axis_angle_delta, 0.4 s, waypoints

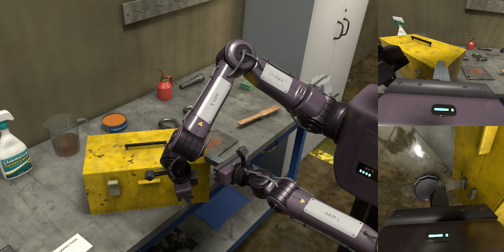R 426 -446 101, -28 -3 -96, -61 -77 20, 0. L 318 -457 190, -5 -99 -13, -100 5 0, 0. Camera 1019 108 904, -61 -57 -55, -68 73 0

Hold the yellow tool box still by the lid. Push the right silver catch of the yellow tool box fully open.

right position: 1.0 -0.3 2.3; rotation: -0.51 -0.62 -0.59 0.8; gripper: 0.1
left position: 0.2 0.0 -0.5; rotation: 0.99 -0.11 0.08 0.8; gripper: 0.0
